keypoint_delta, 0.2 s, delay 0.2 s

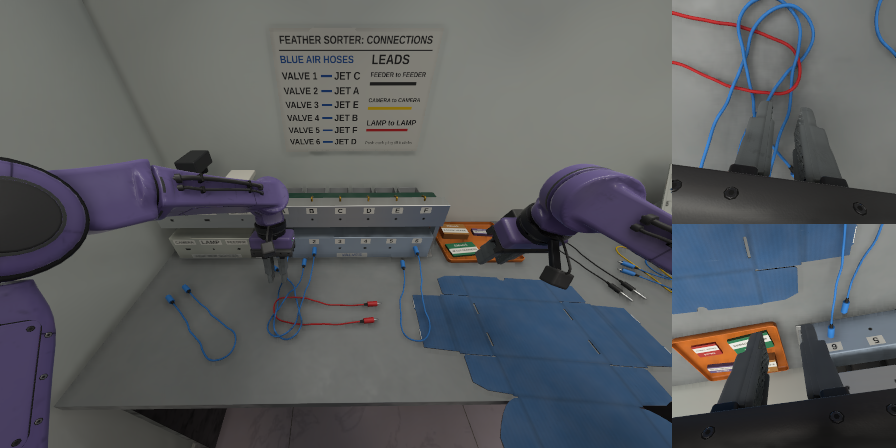R 332 350 335, -1 93 37, -100 0 -1, 30. L -148 456 367, 0 97 -23, -100 0 -1, 22. Base. Head 0 38. Camera 551, 0 62 79, 100 0 0

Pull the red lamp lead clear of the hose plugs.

R500500500 L469532503506482449497483449 B500500500 E500500
